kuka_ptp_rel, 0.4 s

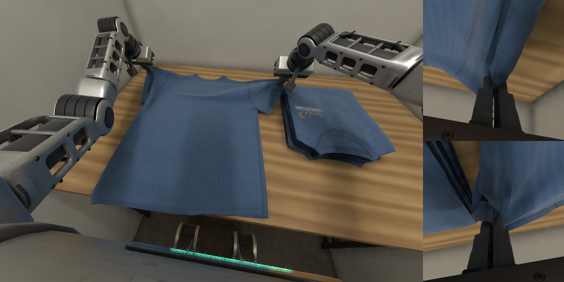R joints 88 27 -91 63 66 -60 42, 689 -190 95, 57 0 -82, 0 100 0, 2. L joints 64 19 -5 46 20 -76 -9, 705 367 94, 57 0 -82, 0 100 0, 4. Torso joints 313. Base. Head 8 52. Camera 114 11 399, 61 9 -79, 14 -99 0

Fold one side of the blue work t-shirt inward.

R: GRIP(3.6)
L: PTP_REL {A1 3.26, A2 -1.04, A3 -0.85, A4 0.35, A5 -0.94, A6 -2.73, A7 1.52}
L: GRIP(5.6)
